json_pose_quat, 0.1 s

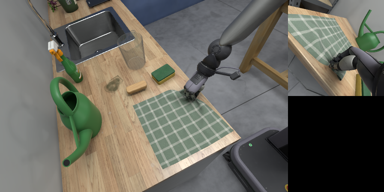R 475 -355 13, 0 0 -100, 99 14 0, 0, tips 12 32 106, 18 41 105, 3 40 106, -11 38 102. Camera 709 -98 543, -9 -57 -82, -90 40 -18
{"arm": {"position": [0.475, -0.355, 0.013], "rotation": [0.001, 0.656, 0.755, 0.002], "gripper": 0.000, "thumb": [0.012, 0.032, 0.106], "index": [0.018, 0.041, 0.105], "middle": [0.003, 0.040, 0.106], "ring": [-0.011, 0.038, 0.102]}}

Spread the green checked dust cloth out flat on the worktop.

{"arm": {"position": [0.477, -0.356, 0.012], "rotation": [0.000, 0.656, 0.755, 0.002], "thumb": [0.018, 0.073, 0.083], "index": [0.015, 0.021, 0.094], "middle": [0.005, 0.028, 0.099]}}
